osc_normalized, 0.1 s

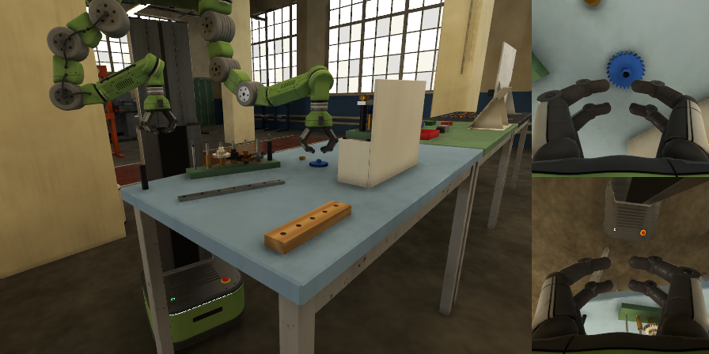R 111 -83 982, 0 0 -100, -12 99 0, 22, tips 18 -19 131, 18 19 130, -18 19 130, -18 -19 130. L 517 376 912, -1 -1 -100, 50 86 -1, 26, tips 18 21 131, 18 -21 130, -18 -21 130, -18 21 130. Base. Camera 1320 -308 1118, -83 48 -27, 51 86 -3

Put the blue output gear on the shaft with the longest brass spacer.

[0.000, 0.000, 0.000, 0.000, 0.000, 0.000, 0.65, 0.000, 0.000, 0.000, 0.000, 0.000, 0.000, 0.000, 0.000, 0.000, 0.000, 0.000, 0.000, 0.007, 0.019, -0.027, 0.000, 0.000, 0.000, 0.57, 0.000, 0.000, 0.000, 0.000, 0.000, 0.000, 0.000, 0.000, 0.000, 0.000, 0.000, 0.000, 0.000, 0.000, 0.000]
